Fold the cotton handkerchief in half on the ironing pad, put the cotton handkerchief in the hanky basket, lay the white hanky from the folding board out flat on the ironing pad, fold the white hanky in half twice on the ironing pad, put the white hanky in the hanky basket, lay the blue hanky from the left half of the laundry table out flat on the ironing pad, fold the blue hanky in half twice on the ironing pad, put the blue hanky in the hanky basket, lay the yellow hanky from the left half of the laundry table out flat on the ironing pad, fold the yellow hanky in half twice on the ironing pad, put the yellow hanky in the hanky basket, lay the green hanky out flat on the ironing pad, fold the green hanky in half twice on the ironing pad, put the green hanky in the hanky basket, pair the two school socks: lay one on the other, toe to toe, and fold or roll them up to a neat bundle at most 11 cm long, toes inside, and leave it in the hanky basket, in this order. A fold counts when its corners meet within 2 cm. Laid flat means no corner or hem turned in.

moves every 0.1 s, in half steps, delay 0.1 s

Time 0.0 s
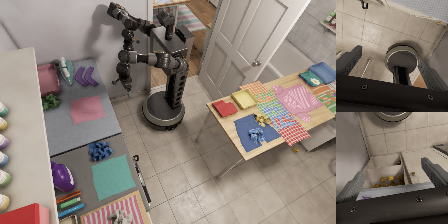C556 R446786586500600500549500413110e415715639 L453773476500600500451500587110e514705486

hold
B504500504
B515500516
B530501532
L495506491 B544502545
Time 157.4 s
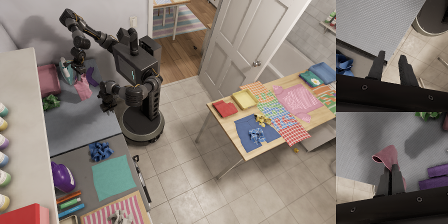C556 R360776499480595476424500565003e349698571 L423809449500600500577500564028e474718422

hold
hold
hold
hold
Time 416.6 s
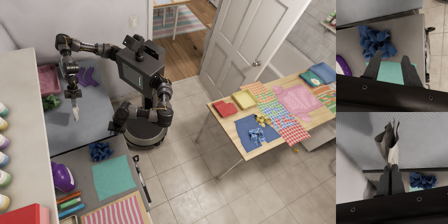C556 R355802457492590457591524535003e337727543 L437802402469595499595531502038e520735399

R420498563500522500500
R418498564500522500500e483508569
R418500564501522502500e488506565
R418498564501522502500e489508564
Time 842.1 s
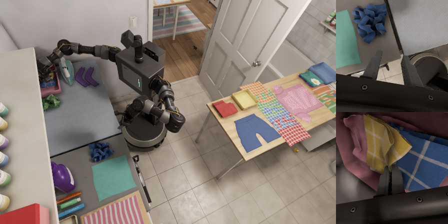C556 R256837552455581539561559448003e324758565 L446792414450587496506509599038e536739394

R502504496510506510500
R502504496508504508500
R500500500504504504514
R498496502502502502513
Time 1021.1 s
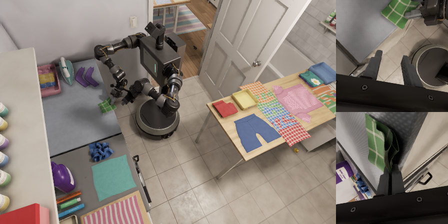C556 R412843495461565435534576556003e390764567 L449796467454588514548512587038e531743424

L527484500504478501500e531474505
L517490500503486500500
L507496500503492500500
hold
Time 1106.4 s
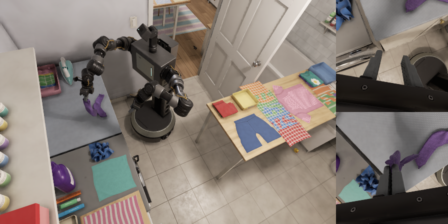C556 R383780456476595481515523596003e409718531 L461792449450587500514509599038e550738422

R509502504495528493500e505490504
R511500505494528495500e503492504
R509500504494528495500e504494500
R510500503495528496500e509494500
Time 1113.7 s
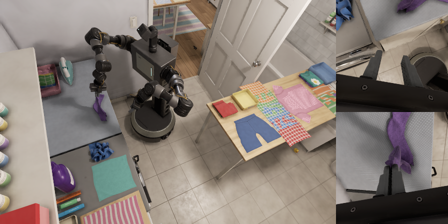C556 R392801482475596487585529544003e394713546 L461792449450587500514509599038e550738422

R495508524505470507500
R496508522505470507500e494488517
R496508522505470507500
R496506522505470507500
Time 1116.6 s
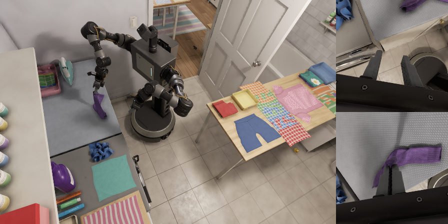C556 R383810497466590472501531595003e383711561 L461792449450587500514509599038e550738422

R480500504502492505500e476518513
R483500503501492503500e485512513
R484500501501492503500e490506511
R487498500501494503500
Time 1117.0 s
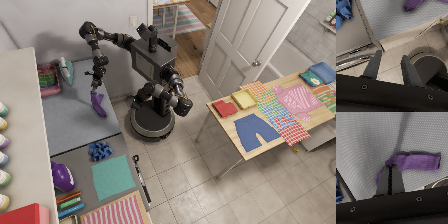C556 R379810498466589470495530595003e379714564 L461792449450587500514509599038e550738422

R493500501501496503500
hold
hold
R500498500
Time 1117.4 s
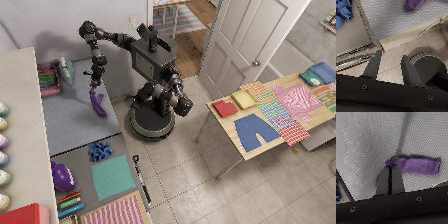C556 R378810498466589470492529595003e379714564 L461792449450587500514509599038e550738422

hold
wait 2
R500508500496500498500
R500518500494500495500
R502528501490502493500
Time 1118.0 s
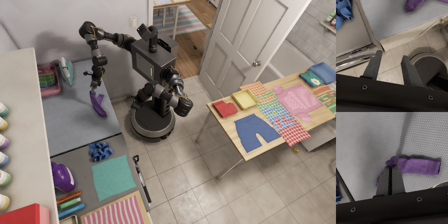C556 R378810498466589469492530595003e378714564 L461792449450587500514509599038e550738422

R503534504488502492500
R505534509486502491500
R507528517486502491500
R509524522486502491500
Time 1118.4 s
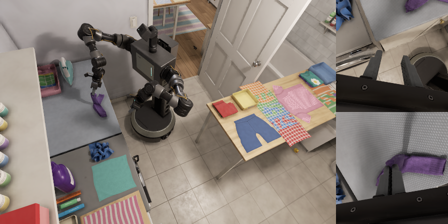C556 R378817499470588463495538593003e373720567 L461792449450587500514509599038e550738422

R510524525487502489500
R508526524487502489500
R507526521485502490500e465542541
R507528521485504490500e461556543
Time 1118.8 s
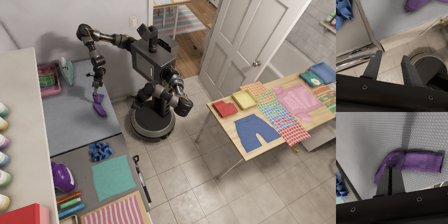C556 R380822503476586455500546589003e366726574 L461792449450587500514509599038e550738422

R507528521485504490500e463560544
R506528521486502491500e467556544
R506526521486502491500
R506528519486502491500
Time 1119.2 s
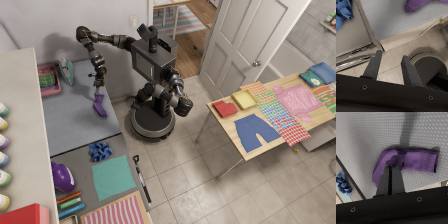C556 R382828508480582447505555583003e359737583 L461792449450587500514509599038e550738422

R505528518486502491500
R506530516486502491500
R504530515488502492500
R505530513490502493500
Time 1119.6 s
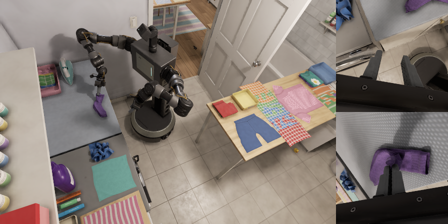C556 R383833511484578440510562578003e354749593 L461792449450587500514509599038e550738422

R504526511490502493500
R503520508494502495500
R501512507495502497500
R501506503496500498500
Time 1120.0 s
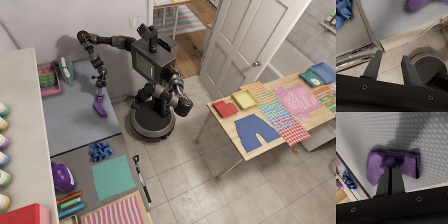C556 R384839514486575435514566574003e352758601 L461792449450587500514509599038e550738422

hold
R500500500
hold
hold
R502500505
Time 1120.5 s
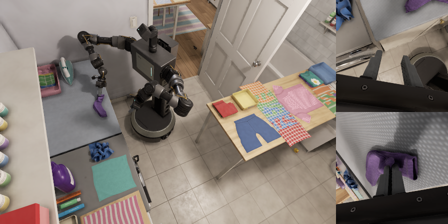C556 R384840514487574434515567573003e352761603 L461792449450587500514509599038e550738422

R504500511
R504500515497502501500
R505500518
R505502518
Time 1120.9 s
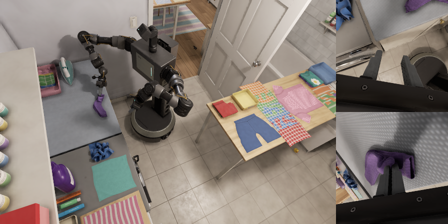C556 R384840516486574434515568572003e352761604 L461792449450587500514509599038e550738422

R505502518497500501500
R505502518497502501500
R503500517
R503500512498500499500
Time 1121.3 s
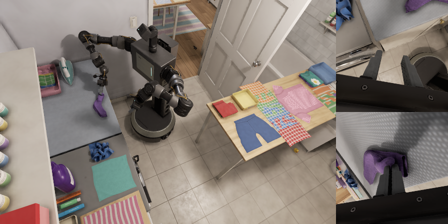C556 R385840519485573433515569571003e352764609 L461792449450587500514509599038e550738422

R503500508498500499500
hold
hold
R500500500
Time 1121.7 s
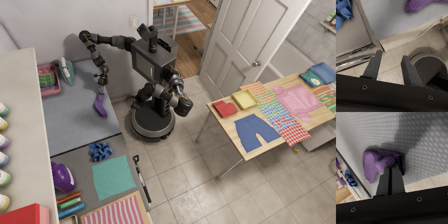C556 R386840521485572432515569570003e352765611 L461792449450587500514509599038e550738422

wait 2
R499496497500500500515e501490494
R499492493500500500514e497486488
R499492497e500488496
R502494505
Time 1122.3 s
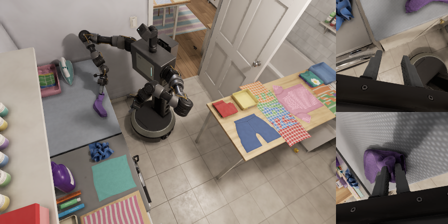C556 R386839521485572432515569570017e352763610 L461792449450587500514509599038e550738422

R502494514
R504490520
R505484522
R504478520
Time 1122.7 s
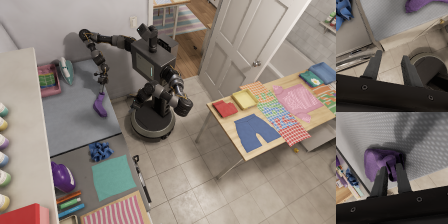C556 R386837524485572432515569570017e353761614 L461792449450587500514509599038e550738422

R503476512
R504480506
R511482501501498498500e505438476
R506482501e514390453
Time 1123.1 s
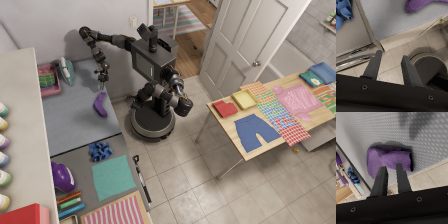C556 R388833526486572432516569570017e353755613 L461792449450587500514509599038e550738422

R494482504499502502500e517398461
R491490505e511450483
Re503488495
hold
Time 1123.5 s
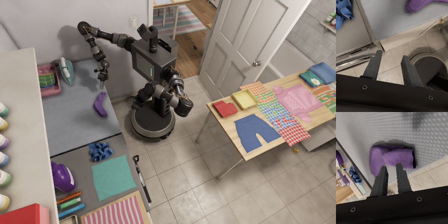C556 R387831526485572432516570570017e355742608 L461792449450586500514509599038e550738422

hold
R506490487506494501500e506478478
R510480476514486503508e515452456
R509470462522480506500e524434436
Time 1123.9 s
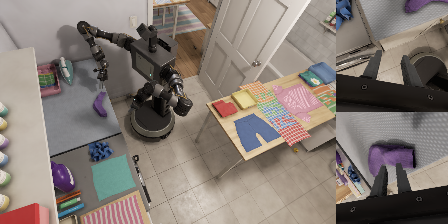C556 R387829525487573433513568572017e356740607 L461792449450587500514509599038e550738422

R509466453526476506512e529434432
R510464447530474508500e527446431
R513470446530472508503e525464430
R515482441528474507500e522486422
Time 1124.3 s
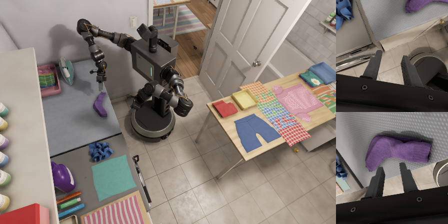C556 R389823515494584446497553584033e361728594 L461792449450587500514509599038e550738422

R516494435529474505504e526492410
R517502428530472506500
R518504426528472507503
R520504427528474507500
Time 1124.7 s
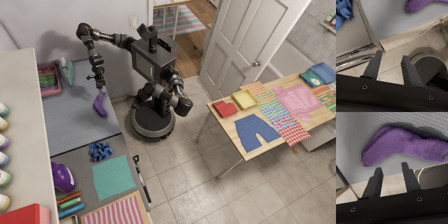C556 R392822502499594465477534591040e366725575 L461792449450587500514509599038e550738422

R519504429528474507500
R517506428528472507500
R518510426528474507505
R521520426526476506500
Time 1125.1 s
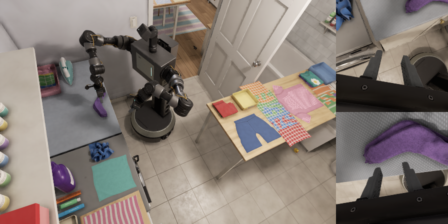C556 R396823485500599487457512589045e383725548 L461792449450587500514509599038e550738422

R522532426523476507500
R522542433520478505500e579560405
R519546443515484505500e565574421
R514540458512490503500e550568442
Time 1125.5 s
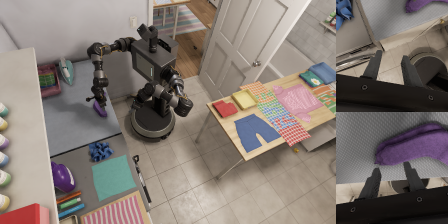C556 R400830472498600501444498583045e396732532 L461792449450587500514509599038e550738422

R509528473507492503500e536550462
R506514487
hold
hold
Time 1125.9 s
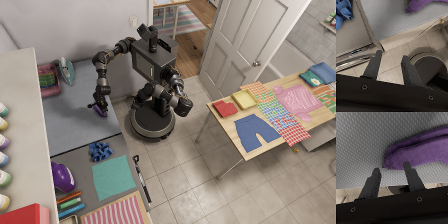C556 R402835467496600506440493580045e404743522 L461792449450587500514509599038e550738422

hold
hold
R498510499
R499520497
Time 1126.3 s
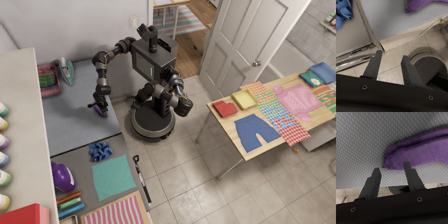C556 R402835467496600505441493580045e404743523 L461792449450587500514509599038e550738422

R499532497e494536495
R497536496
R496538498
R498534499
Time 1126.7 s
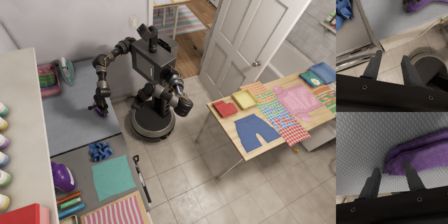C556 R402843466496600505441493580045e403750521 L461792449450587500514509599038e550738422

R500524500
R500516500
R500508500
R499504502500500500495
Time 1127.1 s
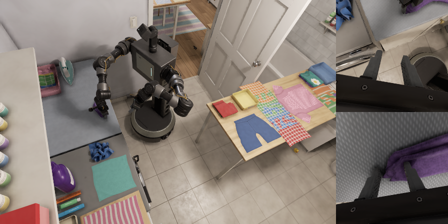C556 R402846466496600505441493580045e403752521 L461792449450587500514509599038e550738422

hold
R496502503502500501495
R496502505502500501495
R497502505502500501500
